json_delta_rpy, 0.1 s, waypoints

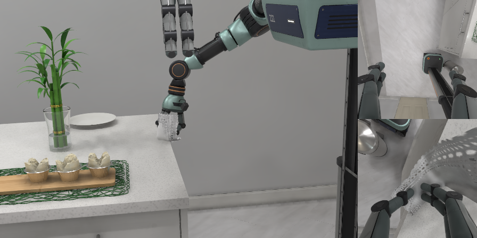R 343 -572 921, 21 11 -97, 87 43 24, 12, tips 0 -15 144, 12 14 144, -12 14 144. L 410 362 1343, 0 0 -100, 0 -100 0, 126, tips 0 75 145, 12 -74 147, -12 -74 147. Camera 485 1097 1415, -10 -96 -25, -99 12 -4

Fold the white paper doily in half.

{"right": {"position": {"x": 7.3, "y": 0.3, "z": -0.1}, "rotation": {"roll": -4.1, "pitch": 7.5, "yaw": -0.3}, "grip": 0.27, "thumb": {"thumb_x": 0.0, "thumb_y": -12.0, "thumb_z": 1.0}, "index": {"index_x": 0.0, "index_y": 11.0, "index_z": 2.0}, "middle": {"middle_x": 0.0, "middle_y": 11.0, "middle_z": 2.0}}, "left": {"position": {"x": 0.9, "y": -0.4, "z": -0.1}}}
